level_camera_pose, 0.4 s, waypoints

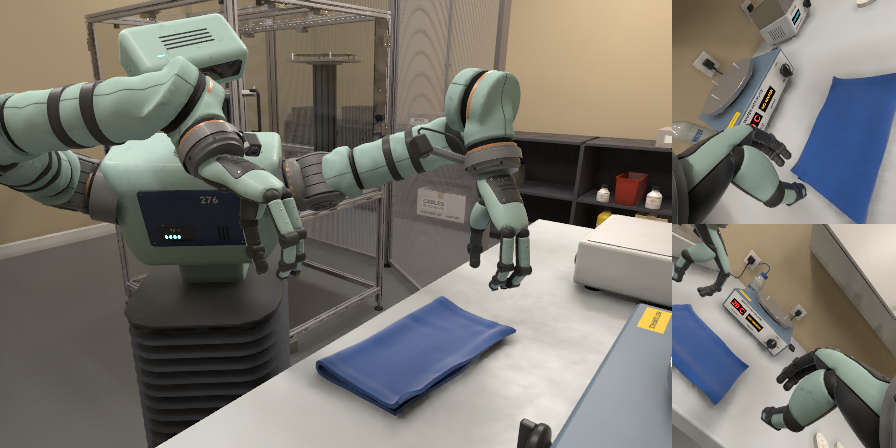R -60 170 427, 16 97 -16, 68 -23 -70, 33, tips 13 16 104, 18 62 105, 3 62 105. L 181 218 527, -10 98 18, -35 -21 91, 33, tips 12 -17 105, 18 -62 105, 3 -63 105. Camera 1181, 0 29 96, 100 0 0
R485543357516597484568477430033t500500500i500500500m500500500 L545555382490598518465479591033t500500500i500500500m500500500

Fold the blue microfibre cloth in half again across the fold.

R467541359503600497570496428033 L546555383499599513492487599033
